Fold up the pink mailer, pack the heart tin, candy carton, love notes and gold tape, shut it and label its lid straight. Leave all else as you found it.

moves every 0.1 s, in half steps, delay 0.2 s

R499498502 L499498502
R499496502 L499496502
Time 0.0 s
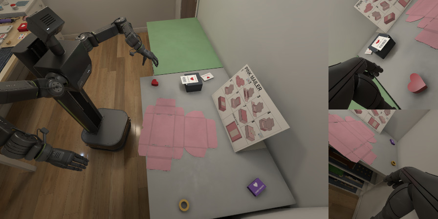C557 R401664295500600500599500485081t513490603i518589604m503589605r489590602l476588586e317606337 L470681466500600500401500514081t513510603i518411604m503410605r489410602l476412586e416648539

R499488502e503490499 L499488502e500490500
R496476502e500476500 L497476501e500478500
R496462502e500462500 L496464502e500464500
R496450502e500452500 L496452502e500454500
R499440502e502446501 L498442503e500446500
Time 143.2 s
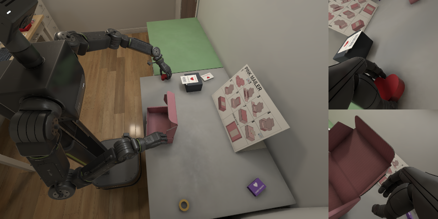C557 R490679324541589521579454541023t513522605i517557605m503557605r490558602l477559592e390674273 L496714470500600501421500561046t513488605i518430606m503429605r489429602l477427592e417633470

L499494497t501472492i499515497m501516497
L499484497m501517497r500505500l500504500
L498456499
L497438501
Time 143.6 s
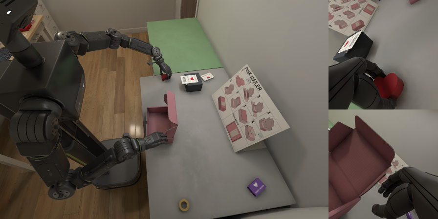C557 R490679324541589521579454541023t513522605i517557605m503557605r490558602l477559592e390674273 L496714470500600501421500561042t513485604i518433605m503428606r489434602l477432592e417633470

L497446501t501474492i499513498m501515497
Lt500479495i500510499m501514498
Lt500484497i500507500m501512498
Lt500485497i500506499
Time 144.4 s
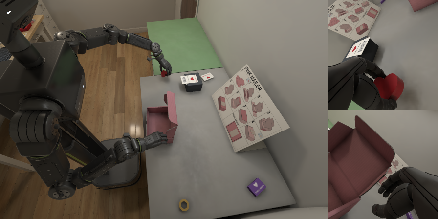C557 R490679324541589521579454541023t513522605i517557605m503557605r490558602l477559592e390674273 L496705471500600501421500561043t513486604i518433605m503429606r489437602l477436592e414628473

R542508441485514505500 L464476394496490495500t501472492i499513498m501515497e459456529
R551510431482516506500 L456474380494488494500t501471492
R556512426481516505500 L453476376494488494500t502472492
R554512425481516505500 L453476373493488496500t501473492
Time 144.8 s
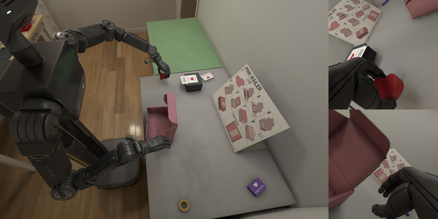C557 R495680317539591514582458539023t513522605i517557605m503557605r490558602l477559592e393673272 L492703459502600500418502557042t513486604i518433605m503429606r489437602l477436592e410624476

R540510442486512503500 L455474370493488496500t501475493i499511498
R522504467492508502500 L455472365491488495500t501476494i499511499
R507500485 L455474365492488493500t501477495i499510499m501514497
L457476369492488493500t501478495i499509499
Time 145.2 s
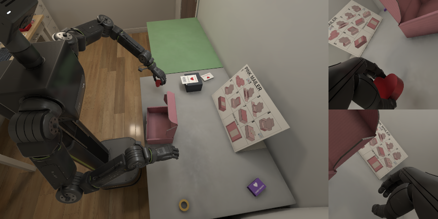C557 R503683306538593502586464536023t513522605i517557605m503557605r490558602l477559592e400673270 L485699438504600498414505551042t513486604i518434605m503429606r489437602l477436592e406618479

L462478374494486494500t500479495
L465478376495486492500t500480496i499508499
L474480372495486492500
L484480369495486492500t501479495m501513497
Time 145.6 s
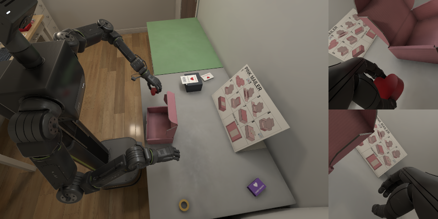C557 R504683305537593501587465535023t513522605i517557605m503557605r490558602l477559592e401673270 L478695416508600495411509545042t512486604i518433605m503429606r489437602l477436592e405624478

L496484367494486494500t501478495e558574442
L506490366494488494500t501477495i499509499e568574429
L515494367494488494500t501475494i499510499m501514497e572574415
L521496368494488494500e572572403
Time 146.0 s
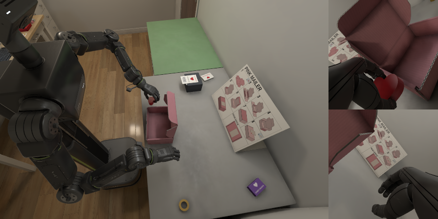C557 R504683305537593500587465535023t513522605i517557605m503557605r490558602l477559592e401673270 L476693394512599493408513537042t512486604i518434605m503429606r489437602l477436592e411635472

R498498499 L523494369495488492500e569566394
L525490370495488492500e564558389
L526490368495486492500e561550380
L528492368494486494500
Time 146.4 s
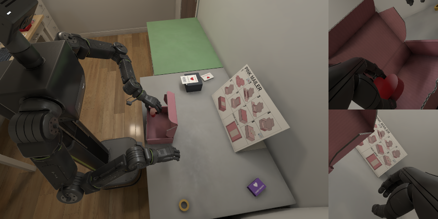C557 R504683305537593500587465535023t513522605i517557605m503557605r490558602l477559592e401673270 L480692372516598491406518530042t512486604i518434606m503429606r489437602l477436592e423647456

L521494396496490495500t501476494
L511496439
hold
hold
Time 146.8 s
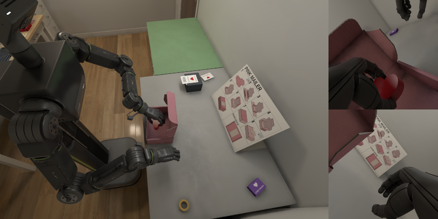C557 R504683304537593501587465535023t513522605i517557605m503557605r490558602l477559592e401673270 L485691352519598490405521523042t512486604i518434606m503429606r489437602l477436592e432655436

hold
hold
Lt501477494
hold
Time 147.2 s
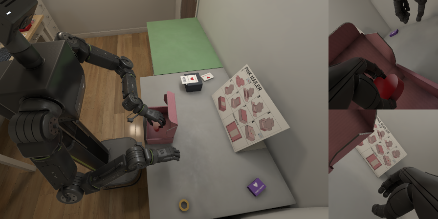C557 R504683305537593501587465535023t513522605i517557605m503557605r490558602l477559592e401673270 L485691350520598490405522522042t512486604i518434606m503429606r489437602l477436592e433656433

R496498502
R493496503 L498500503
hold
hold
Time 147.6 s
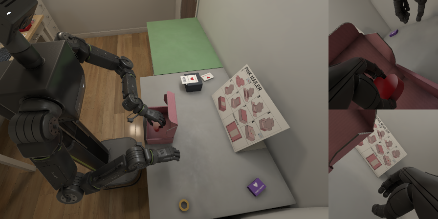C557 R504683305537593501587465535023t513522605i517557605m503557605r490558602l477559592e401673270 L485691350520598490405522522042t512486604i518434606m503429606r489437602l477436592e433656433

hold
L510520503503498507500
L520544505508496514500
L524564503511494521500
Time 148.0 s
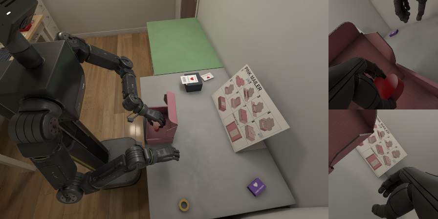C557 R503682305537593501587465535023t513522605i517557605m503557605r490558602l477559592e401673270 L485691351520598490405521522042t512486604i518434606m503429606r489437602l477436592e433656434

L521576501512496523500e515500464
L513578498510498522500
L507576500509498520500
L503562502508498514500
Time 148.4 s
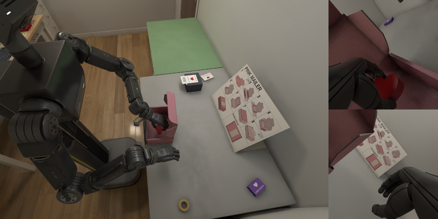C557 R503682305537593501587465535023t513522605i517557605m503557605r490558602l477559592e401673270 L489703351508600496403509521042t512486604i518434606m503429606r489437602l477436592e434656429

L502546501t501483497i499507499m501510498
L501526503t500494500i500502500m500504500
L499512502t500501500i500499500m500499500r500499500l500499500
Lt500501500i500498500r500498500l500498500
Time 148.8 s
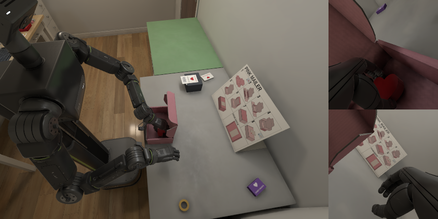C557 R503682305537593501587465535023t513522605i517557605m503557605r490558602l477559592e401672270 L490713351500600500402500520043t512486604i518434606m503429606r489437602l477436592e435657424

Lt500501500i500498500m500498500r500497500l500497500
Lt500502500i500498500m500498500r500497500l500497500
Lt500506500i500495500m500494500r500493500l500493500
Lt500512500i500488500m500487500r500486500l500487498
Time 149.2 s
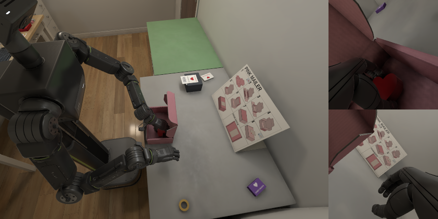C557 R503682305537593501587465535023t513522605i517557605m503557605r490558602l477559592e401672270 L490714351500600500402500520047t512489605i518432606m503428605r489435602l477433592e435658424

Lt500514500i500486499m501482499r500484500l500486497
Li500490499m501482498
Lt500504500i500496500m501488498
Lm500501500
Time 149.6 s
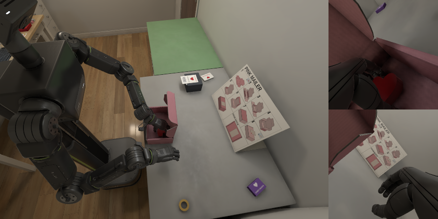C557 R503682305537593501587465535023t513522605i517557605m503557605r490558602l477559592e401672270 L490714351500600500402500520074t512502605i518419605m503413605r489420602l477419589e435658424

Li500501500m500508501
hold
Lm500507501
Lt501494501i500503501m500501501
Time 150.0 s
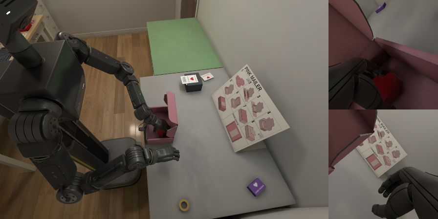C557 R503682305537593501587465535023t513522605i517557605m503557605r490558602l477559592e401672270 L490714351500600500402500520077t512504605i518417605m504412605r489417602l477419589e435658424

Lt501487501i500507501m500503500
Lt500501500i500499500
Lt500505499
L497486501498500496500t500508498i500496499
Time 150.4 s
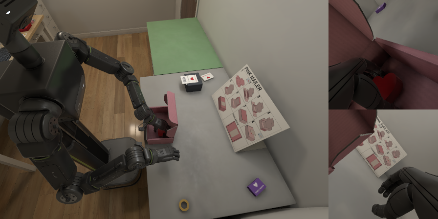C557 R503682305537593501587465535023t513522605i517557605m503557605r490558602l477559592e401672270 L490714351500600500402500520065t513497606i518422606m504416605r489417602l477418589e435658424

L496460500495500492500t500503499
L490436501490500485500e499490529
L483420501487500476500e492492540
L477414503484500469500
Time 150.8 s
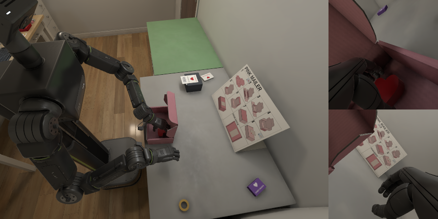C557 R503682305537593501587465535023t513522605i517557605m503557605r490558602l477559592e401672270 L490710351503600499402503520074t513504604i518418605m504418605r489417602l477418589e434658425

L477412503481500465500
L482428503483500471500
L489454503488500481500
hold
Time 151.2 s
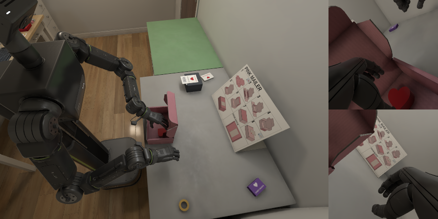C557 R503682305537593501587465535023t513522605i517557605m503557605r490558602l477559592e401672270 L487696351520597489404522519074t513504604i518418605m504418605r489417602l477418589e432657431

L497494501
hold
hold
R496470472506514494500t500497500i500503500m500503500r500503500l500503500 L471492513494488499500
R495440443512526491500 L448484525486474496500
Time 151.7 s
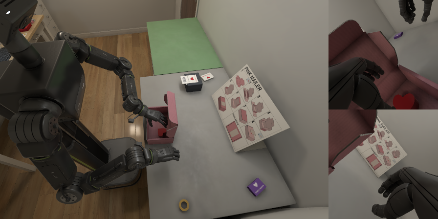C557 R503682305537593501587465535023t513522605i517557605m503557605r490558602l477559592e401672270 L487692351525596486406528518074t513504604i518418605m504418605r489417602l477418589e430658434

R491418422517536487500t500492500i500508500m500508500r500508500l500508500 L429478529483464494500
R490410412520540486500t500498500i500502500m500502500r500502500l500502500 L425478527481464493500e413558497
R491408406520542486500t500494500i500506500m500505500r500505500l500505500 L445486521486474496500e422552490
R495408404520542486500t500498500i500502500m500501500r500501500l500501500
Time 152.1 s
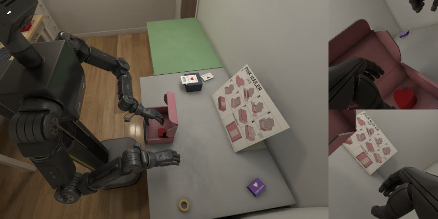C557 R503675297541591501589460523030t513518605i517561605m503561605r489561602l477563592e399672270 L480690353529594483405530506074t513504604i518418605m504418605r489417602l477418589e425661436

R498406403520542486500t500493500i500507500m500507500r500507500l501505500
R499406406520542486500t500498500i500501500m500502500r500502500l500502500
R499406406518542485500t500494500i500506500m500506500r500506500l500506500 L499500502500498500500
R497412412518540485500t500490500i500510500m500510500r500510500l500509498
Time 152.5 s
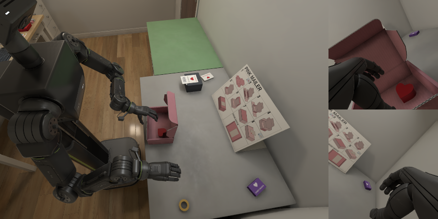C557 R503659281548588502587452496040t512513605i517566605m503566605r489566602l477567592e399673271 L474689356532593481405531493074t513504604i518418605m504418605r489417602l477418589e415668435

R498436438513528489500t500485500i500515500m500515500r500515500l500513496
R496464467t500487500i500510501m500513500r500513500l500510496
Ri500507500l500507497
hold
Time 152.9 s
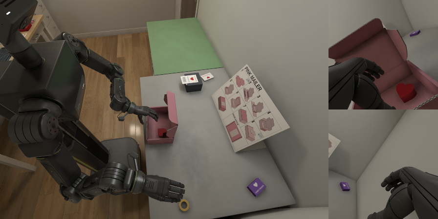C557 R503645267555584500580447472062t512502605i517577606m503577606r489577603l477578590e406672271 L474689356532593481405531493074t513504604i518418605m504418605r489417602l477418589e415668434

hold
hold
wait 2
B500498505
B500494513
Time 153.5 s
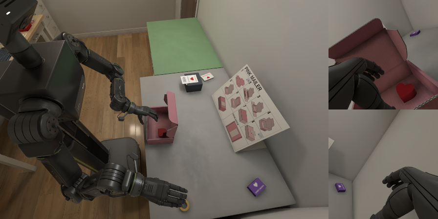C557 R503644265556583499579447470077t512494605i517584606m503584605r489585602l477585587e407672270 L474689356532593481405531493074t513504604i518418605m504418605r489417602l477418589e415668434

B501490522
B501487531
B501483540
B502480548
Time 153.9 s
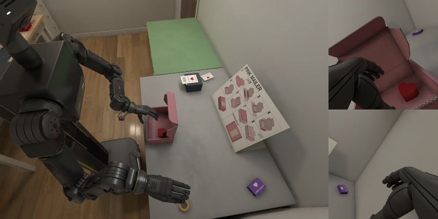C557 R506643268556583501580447473077t512495605i517584606m503584605r489585602l477585587e410672269 L474689358533593482406531489074t513504604i518418605m504418605r489417602l477418589e412668434

B503477555
B503474562
B503471568
B504469572
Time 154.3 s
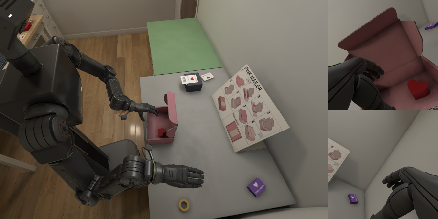C557 R519643279555583509583447485077t512495605i517584606m503584605r489585602l477585587e424672267 L474689363535593487408531476074t513504604i518418605m504418605r489417602l477418589e403668430

B504468575
B504467578
B504466580
B504466580
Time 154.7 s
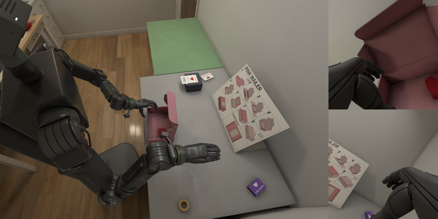C557 R536644300551583521585447503077t512495605i517584606m503584605r489585602l477585587e445672267 L474689372537593495416531456074t513504604i518418605m504418605r489417602l477418589e389668422

B504467579
R497498501 B504468577
B504469574
B504470570
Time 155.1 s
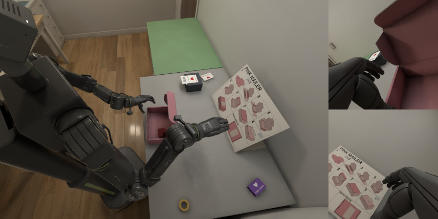C557 R549644327545583533581447524077t512495605i517584606m503584605r489585602l477585587e468672273 L470689382537593504429531437074t513504604i518418605m504418605r489417602l477418589e376668409

B503472566
B502475560
B502478553
B502480545
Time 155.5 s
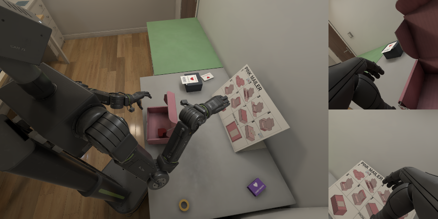C557 R554644353536583542574447541077t512495605i517584606m503584605r489585602l477585587e487672283 L466689390535593512444531423074t513504604i518418605m504418605r489417602l477418589e368668396

B502484537
B501488529
B500492520
B500496510
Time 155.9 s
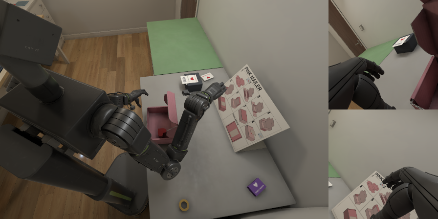C557 R554644371530583547568447551077t512495605i517584606m503584605r489585602l477585587e498672292 L462689394533593517456531416074t513504604i518418605m504418605r489417602l477418589e364668386

hold
hold
hold
hold
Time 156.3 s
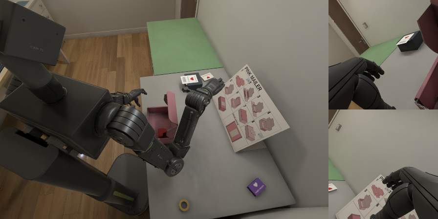C557 R554644375528583548566447554077t512495605i517584606m503584605r489585602l477585587e501672294 L460689395532593519459531414074t513504604i518418605m504418605r489417602l477418589e363668383

hold
hold
hold
R516512465500514504500
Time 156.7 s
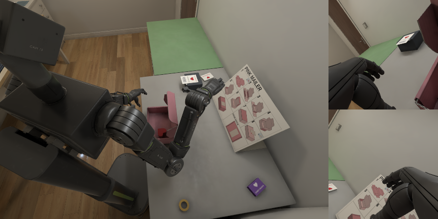C557 R554644375528583548566447554077t512495605i517584606m503584605r489585602l477585587e501672294 L460689395532593519459531414074t513504604i518418605m504418605r489417602l477418589e363668383

R535528430499528509500
R546540404498538511500
R550544394497542512500
R551546396497544512500
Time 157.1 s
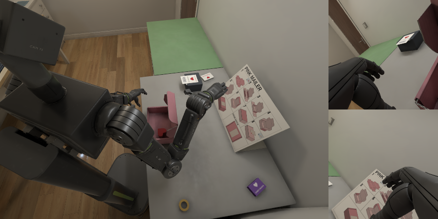C557 R558646369530584545572449547077t512495605i517584606m503584605r489585602l477585587e499673292 L460689395532593518459531414074t513504604i518418605m504418605r489417602l477418589e363668383

R552550398497546512500
R555550400497546512500
R558550400497544512500
R558550400497544512500
